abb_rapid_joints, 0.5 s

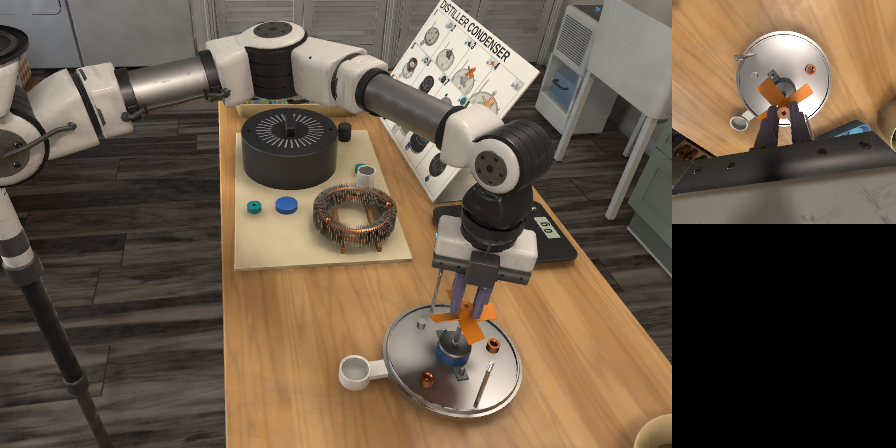R joints -24 96 89 80 84 92 54, 810 -165 118, 0 0 -100, 94 -34 0, 16. Torso joints 687. Base. Camera 560 -615 632, 12 77 -63, 99 -12 5
MoveAbsJ [-24.2,96.5,89.4,80.3,83.8,91.7,53.6], vmax, fine, tool0;
g_MoveTo 16.3;
Set_torso [686.5];
Set_base [0.0,0.0,0.0];

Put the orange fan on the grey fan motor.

MoveAbsJ [-24.3,95.6,90.1,80.8,84.4,90.8,53.8], vmax, fine, tool0;
g_MoveTo 0.0;
